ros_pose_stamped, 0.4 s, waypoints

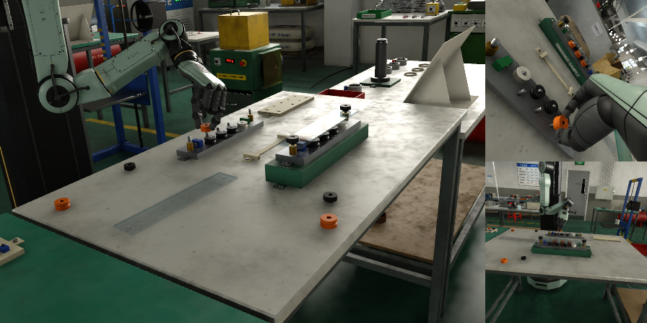R 371 216 60, 8 -32 -94, 99 10 5, 12, tips 18 33 149, 21 76 150, 8 54 75, -13 52 67. Base. Camera 1269 -639 435, -63 69 -37, 76 65 -6
pose: {position: {x: 0.3709, y: 0.2164, z: 0.0601}, orientation: {x: 0.663, y: 0.729, z: -0.091, w: 0.141}}
gripper: {position: 0.0122}
thumb: {thumb_x: 0.0185, thumb_y: 0.0335, thumb_z: 0.1487}
index: {index_x: 0.0211, index_y: 0.0759, index_z: 0.1502}
middle: {middle_x: 0.0080, middle_y: 0.0537, middle_z: 0.0753}
ring: {ring_x: -0.0135, ring_y: 0.0519, ring_z: 0.0670}
base: {forward: 0.0000, left: 0.0000, turn_left: 0.000}

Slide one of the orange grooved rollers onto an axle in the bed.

pose: {position: {x: 0.3702, y: 0.2165, z: 0.0601}, orientation: {x: 0.663, y: 0.730, z: -0.090, w: 0.140}}
gripper: {position: 0.0000}
thumb: {thumb_x: 0.0195, thumb_y: 0.0436, thumb_z: 0.1467}
index: {index_x: 0.0217, index_y: 0.0664, index_z: 0.1480}
middle: {middle_x: 0.0080, middle_y: 0.0538, middle_z: 0.0753}
ring: {ring_x: -0.0135, ring_y: 0.0519, ring_z: 0.0669}
base: {forward: 0.0001, left: 0.0000, turn_left: 0.000}
